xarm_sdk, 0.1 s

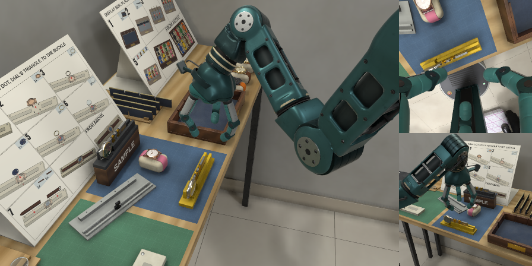R 423 -151 146, 1 0 -100, -74 -67 0, 58, tips 0 -37 153, 32 18 152, -32 19 152. Base. Camera 166 464 665, 33 -71 -63, -91 -43 0
arm.set_servo_cartesian([423.4, -150.9, 146.2, -179.8, -0.5, -48.0])
arm.set_gripper_position(331)
arm.move_thumb(0.0, -37.3, 152.5)
arm.move_index(32.0, 18.5, 152.5)
arm.move_middle(-32.1, 18.5, 152.1)
base.move(0.0, 0.0, 0.0)

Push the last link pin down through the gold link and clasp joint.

arm.set_servo_cartesian([419.7, -154.7, 153.7, -180.1, -0.2, -48.0])
arm.set_gripper_position(347)
arm.move_thumb(0.0, -38.1, 152.5)
arm.move_index(33.3, 19.5, 152.4)
arm.move_middle(-33.3, 19.6, 152.1)
